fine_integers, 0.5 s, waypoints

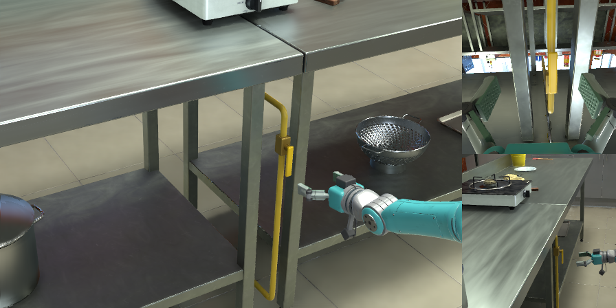R 735 -461 550, 70 -69 -18, 70 72 0, 96. Camera 598 1121 1546, 19 -84 -51, -97 -23 3
73482,-46057,54972,6734,16560,-5600,9600

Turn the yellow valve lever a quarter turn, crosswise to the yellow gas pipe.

73343,-46403,54765,6728,16510,-5678,9600
